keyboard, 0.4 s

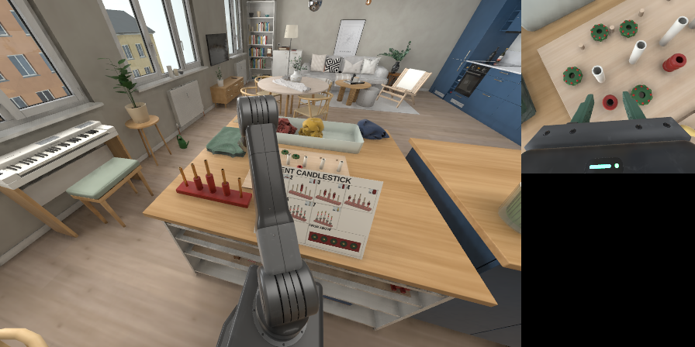R 50 582 837, 32 87 38, 77 0 -64, 53. Base. Head 15 40. Camera 666, 0 65 76, 100 0 0

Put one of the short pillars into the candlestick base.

> a1 f10 s2
